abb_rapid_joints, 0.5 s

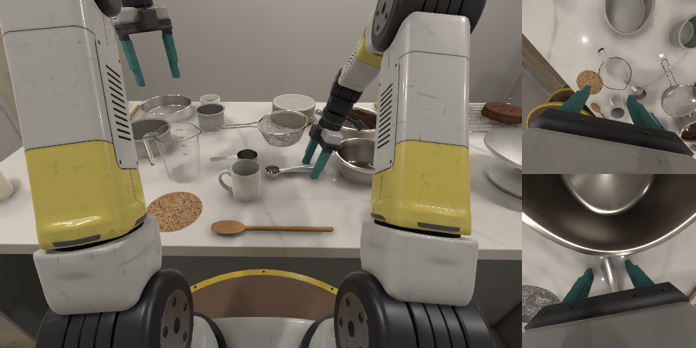R joints -1 38 -8 91 14 55 66, 633 -145 17, -5 27 -96, -98 -18 0, 70. L joints 0 26 -12 61 1 98 34, 607 259 303, -10 -10 -99, 71 -71 0, 80. Camera -48 1 506, 80 1 -61, 1 -100 0
T_ROB_R: MoveAbsJ [-0.6,38.3,-7.8,91.4,13.7,55.0,65.6], vmax, fine, tool0;
T_ROB_R: g_MoveTo 70.0;
T_ROB_L: MoveAbsJ [0.0,26.3,-12.1,60.7,0.9,98.3,34.3], vmax, fine, tool0;
T_ROB_L: g_MoveTo 80.0;

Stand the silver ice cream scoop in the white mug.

T_ROB_R: MoveAbsJ [-0.6,38.2,-7.8,91.6,13.7,54.7,65.6], vmax, fine, tool0;
T_ROB_R: g_MoveTo 30.0;
